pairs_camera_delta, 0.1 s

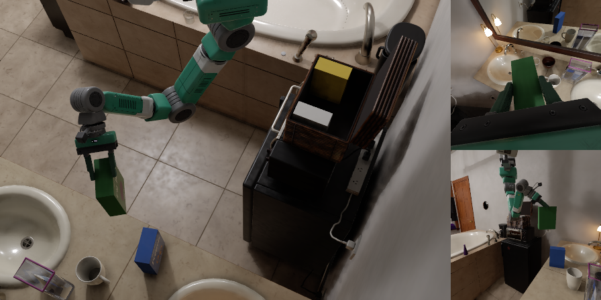R -359 72 1439, 14 96 23, -99 16 -4, 52. Base. Camera 1845, -3 -45 -89

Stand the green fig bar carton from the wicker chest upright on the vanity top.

position x=-16 y=+29 z=+45 rotation rx=+0.1 ry=+1.8 rz=+3.6 grip=-9 | base forward=+0 left=+0 turn_left=+0.0
